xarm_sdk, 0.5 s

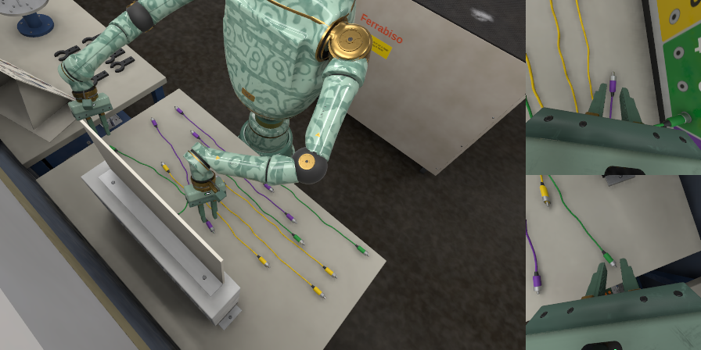R 566 -263 77, 20 39 -90, 98 -15 15, 25. L 508 195 52, 25 36 -90, 92 -39 10, 25. Base. Camera 721 507 982, -41 -28 -87, -68 73 9
right.set_servo_cartesian([565.8, -263.3, 76.6, 170.4, -24.2, 85.0])
right.set_gripper_position(191)
left.set_servo_cartesian([507.9, 194.6, 51.8, 173.8, -25.2, 69.7])
left.set_gripper_position(191)
base.move(0.0, 0.0, 0.0)

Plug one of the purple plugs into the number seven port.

right.set_servo_cartesian([565.8, -263.2, 76.5, 170.4, -24.2, 85.0])
left.set_servo_cartesian([513.1, 199.9, 33.9, 174.1, -24.9, 70.5])
left.set_gripper_position(168)
base.move(0.3, 0.0, 0.0)
